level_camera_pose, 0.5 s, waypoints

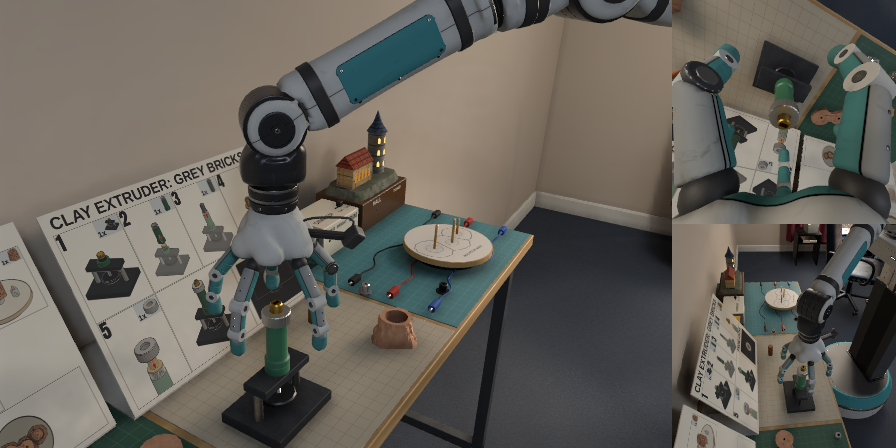R -69 420 653, 0 100 0, -89 0 -45, 147, tips 0 -83 147, 78 -25 147, 47 65 147, -47 65 147, -77 -25 147. Camera 584, 1 41 91, 100 -2 0
R483605413500600500411500455147t500500500i500500500m500500500r500500500l500500500

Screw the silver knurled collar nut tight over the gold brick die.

R483605413500600500411500455158t500494500i508498500m506507500r494507500l492497500
